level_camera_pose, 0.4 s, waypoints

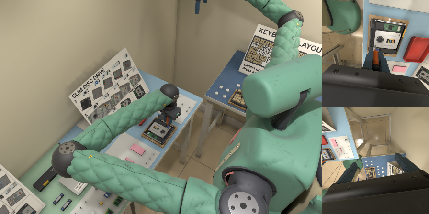R 215 753 1288, 0 100 0, 44 0 90, 110. L 41 1080 780, 0 100 0, -78 0 62, 16. Camera 1978, 0 78 63, 100 0 0
R554688572500600500544500590110 L510770445500600500422500562016

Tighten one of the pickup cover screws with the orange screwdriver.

L510771445500600500461500592009
